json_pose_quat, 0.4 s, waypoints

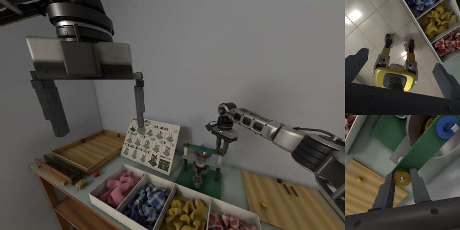R 532 -408 1049, 0 0 -100, 98 19 0, 27. L 341 30 1315, 0 0 -100, 0 -100 0, 110. Base. Camera 129 -28 1389, 91 -28 -30, -29 -96 0
{"right": {"position": [0.532, -0.408, 1.049], "rotation": [0.001, 0.637, 0.771, 0.000], "gripper": 0.027}, "left": {"position": [0.341, 0.030, 1.315], "rotation": [0.000, -1.000, 0.000, 0.000], "gripper": 0.110}, "base": [0.000, 0.000, 0.000]}

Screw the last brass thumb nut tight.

{"right": {"position": [0.533, -0.406, 1.049], "rotation": [0.001, 0.899, 0.439, -0.001], "gripper": 0.000}, "left": {"position": [0.340, 0.031, 1.315]}}
